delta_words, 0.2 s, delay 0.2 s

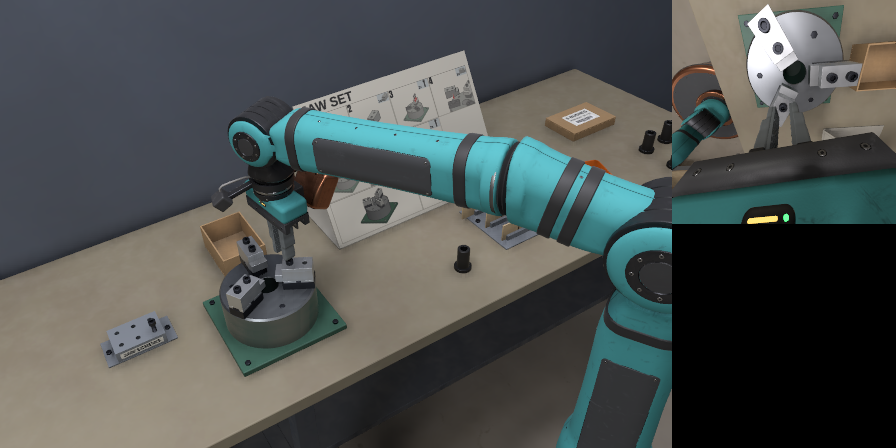R -138 692 819, 0 100 0, -62 0 78, 16. Camera 858, -5 62 78, 100 7 0

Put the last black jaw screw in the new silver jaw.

R left 102 up 18 near 16 ccw 55 open 5
